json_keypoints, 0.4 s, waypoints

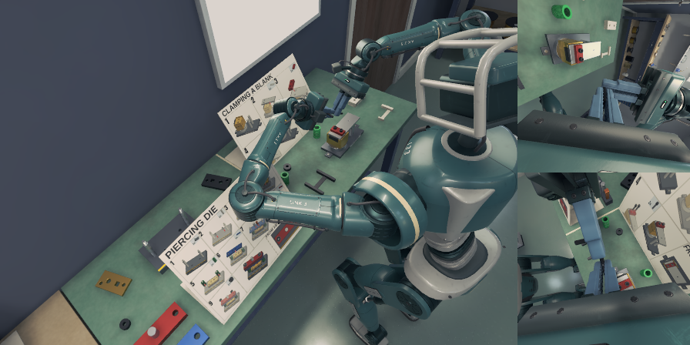R 438 -4 1058, -1 57 -82, 100 1 0, 6. L 436 27 1072, 1 -82 -57, 0 -57 82, 5. Base. Camera -170 618 1814, 57 -28 -77, -56 -82 -12
{"right": {"points": [438.9, -72.1, 1157.0, 425.3, -4.3, 1058.2, 451.0, -4.1, 1058.1]}, "left": {"points": [434.1, 126.1, 1139.7, 435.7, 20.0, 1082.2, 435.7, 34.4, 1061.3]}, "base": [0.0, 0.0, 0.000]}

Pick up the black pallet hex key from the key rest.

{"right": {"points": [438.9, -71.9, 1157.0, 415.3, -4.3, 1058.0, 461.0, -4.0, 1057.9]}, "left": {"points": [433.9, 126.0, 1139.9, 435.6, 21.4, 1080.2, 435.6, 32.8, 1063.7]}, "base": [0.0, 0.2, 0.000]}
